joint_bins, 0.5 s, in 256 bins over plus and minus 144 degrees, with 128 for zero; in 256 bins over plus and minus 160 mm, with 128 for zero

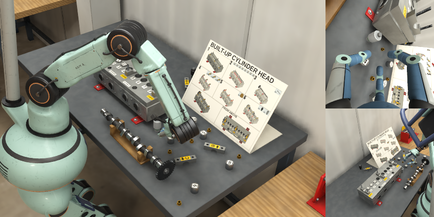R joints 57 42 103 52 77 -98, 332 -249 908, 36 72 -59, 90 -12 41, 44, tips 0 -31 146, 25 15 146, -26 15 146. Torso joints 265. Base. Camera -476 -1208 1988, 49 61 -62, 79 -62 1

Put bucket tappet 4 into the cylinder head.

115 114 138 106 97 151 83 128 128 129 128 128 128 129 128 128 128 128 128 128
